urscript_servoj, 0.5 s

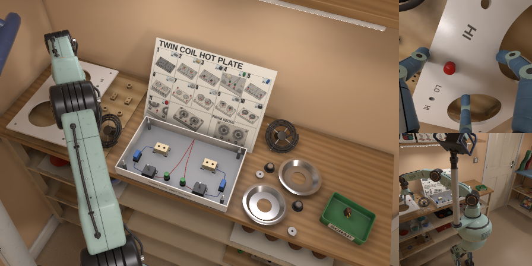R joints -42 53 51 -6 70 -48, 484 445 67, 0 0 -100, -3 100 0, 105, tips 0 -66 147, 50 30 147, -49 29 147. Torso joints 275. Base. Camera -177 -218 1030, 57 17 -80, 35 -94 5
servoj([-0.7336, 0.9201, 0.8982, -0.0980, 1.2243, -0.8408])
rq_move(66)
set_thumb([0.000, -0.066, 0.147])
set_index([0.050, 0.030, 0.147])
set_middle([-0.049, 0.029, 0.147])
set_torso([0.275])
set_base([0.000, 0.000, 0.0000])

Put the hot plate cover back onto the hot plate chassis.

servoj([-0.7358, 0.7155, 1.1803, -0.0955, 1.1324, -0.8121])
rq_move(93)
set_thumb([0.000, -0.028, 0.144])
set_index([0.010, 0.001, 0.136])
set_middle([-0.008, 0.001, 0.134])
